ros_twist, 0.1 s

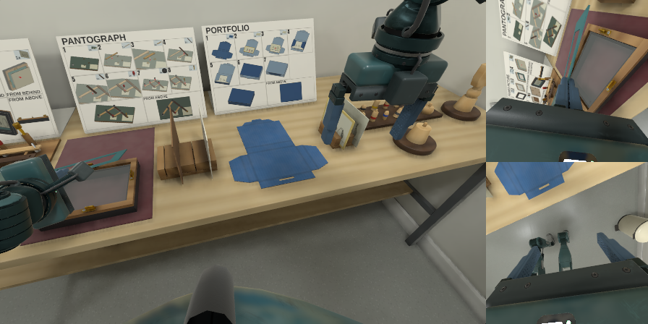R 392 -234 256, 0 0 -100, 0 -100 0, 110. L 467 328 132, 84 24 -49, -45 -18 -87, 1. Base. Camera 110 -8 488, 71 -7 -70, -10 -99 0

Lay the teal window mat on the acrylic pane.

right_twist: {linear: {x: 0.000, y: 0.000, z: 0.000}, angular: {x: 0.00, y: 0.00, z: 0.00}}
right_gripper: {position: 0.110}
left_twist: {linear: {x: -0.037, y: 0.041, z: -0.054}, angular: {x: 0.27, y: -0.15, z: -0.35}}
left_gripper: {position: 0.000}
cmd_vel: {linear: {x: 0.000, y: 0.000}, angular: {z: 0.00}}
